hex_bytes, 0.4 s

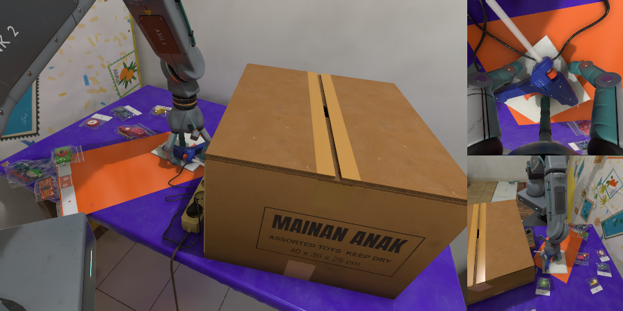R -99 458 594, 0 100 0, -99 0 13, 76, tips 0 -46 147, 40 23 147, -40 23 147. Camera 480, 4 61 79, 100 -7 0

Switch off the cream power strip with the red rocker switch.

8937C350390780183C90E80087B8077AD7D47FF86A7BF807
